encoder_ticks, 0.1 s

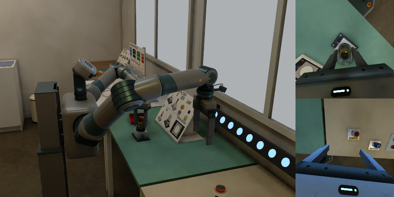R joints -21 133 28 85 129 -93 15, 540 -480 338, 0 0 -100, 0 -100 0, 128. L joints 116 55 -109 135 -78 81 -51, 429 253 91, 0 0 -100, -79 62 0, 57. Torso joints 551. Base. Camera 38 -1575 890, 22 92 -31, 97 -23 0
1806,3561,2369,3017,3519,988,2219,128,3363,2672,805,3583,1159,2972,1464,57,551,0,0,2048

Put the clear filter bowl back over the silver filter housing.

1805,3562,2370,3015,3520,987,2219,128,3343,2675,825,3581,1153,2985,1044,47,551,0,0,2048
